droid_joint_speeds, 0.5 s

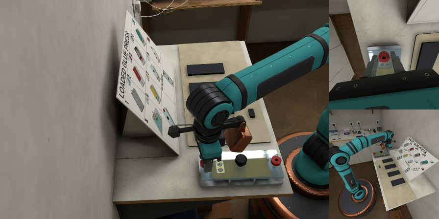R joints -47 1 93 0 85 -162, 475 450 58, 0 0 -100, 48 -88 0, 35. Camera 380 974 832, 25 -64 -73, -95 -31 -5

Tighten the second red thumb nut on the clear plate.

[0.00, 0.00, 0.00, 0.00, -0.01, 0.42, 0.83]
